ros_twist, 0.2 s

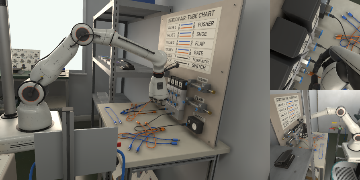R 765 -48 979, 37 70 -61, -15 -61 -78, 0, tips 25 52 155, 29 77 157, 9 64 89, -14 61 80, -31 59 72. Base. Camera 74 -988 1311, 46 85 -24, 88 -46 8

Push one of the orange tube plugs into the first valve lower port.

twist: {linear: {x: 0.000, y: 0.000, z: 0.000}, angular: {x: 0.00, y: 0.00, z: 0.00}}
gripper: {position: 0.000}
thumb: {thumb_x: -0.003, thumb_y: -0.010, thumb_z: 0.006}
index: {index_x: -0.002, index_y: 0.013, index_z: 0.008}
middle: {middle_x: 0.000, middle_y: 0.000, middle_z: 0.000}
ring: {ring_x: 0.003, ring_y: 0.005, ring_z: -0.005}
little: {little_x: 0.000, little_y: 0.000, little_z: 0.000}
cmd_vel: {linear: {x: 0.000, y: 0.000}, angular: {z: 0.00}}
